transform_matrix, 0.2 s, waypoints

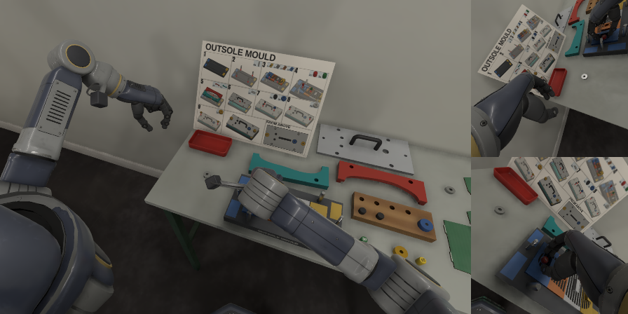R 430 85 48, 0 0 -100, 99 13 0, 26, tips 15 26 125, 23 68 126, 6 67 125, -10 41 65, -22 39 60. L 486 402 163, 0 0 -100, -71 71 0, 24, tips 15 -27 125, 23 -66 125, 7 -66 125, -10 -40 66, -21 -39 59. Base. Camera 106 28 607, 60 22 -77, 34 -94 0
right matrix: -0.132 0.991 0.005 0.430 0.991 0.132 0.001 0.085 0.000 0.005 -1.000 0.048; gripper: 0.026; thumb: 0.015 0.026 0.125; index: 0.023 0.068 0.126; middle: 0.006 0.067 0.125; ring: -0.010 0.041 0.065; little: -0.022 0.039 0.060
left matrix: -0.708 -0.706 0.000 0.486 -0.706 0.708 -0.005 0.402 0.003 -0.003 -1.000 0.163; gripper: 0.024; thumb: 0.015 -0.027 0.125; index: 0.023 -0.066 0.125; middle: 0.007 -0.066 0.125; ring: -0.010 -0.040 0.066; little: -0.021 -0.039 0.059
base: 0.000 0.000 0.000

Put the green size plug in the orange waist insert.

right matrix: -0.140 0.990 0.004 0.430 0.990 0.140 0.000 0.080 -0.001 0.004 -1.000 0.068; index: 0.024 0.068 0.126; little: -0.021 0.039 0.060
left matrix: -0.708 -0.706 0.000 0.486 -0.706 0.708 -0.005 0.401 0.003 -0.003 -1.000 0.163; little: -0.022 -0.039 0.059
